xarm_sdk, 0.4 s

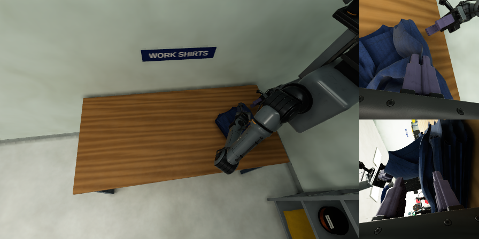R 250 -194 111, 0 100 -7, 0 -7 -100, 45. L 200 3 214, 29 -72 -63, -64 -63 44, 5. Base. Camera -27 792 1271, 35 -28 -89, -50 -86 8
right.set_servo_cartesian([250.3, -194.3, 110.9, -94.2, -0.1, -0.2])
right.set_gripper_position(403)
left.set_servo_cartesian([200.3, 2.8, 213.9, 145.0, -40.2, -20.8])
left.set_gripper_position(41)
base.move(0.0, 0.0, 0.0)

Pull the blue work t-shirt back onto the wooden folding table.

right.set_servo_cartesian([251.5, -185.3, 110.8, -93.7, 0.0, -0.2])
right.set_gripper_position(420)
left.set_gripper_position(55)
base.move(0.1, 0.0, 0.0)
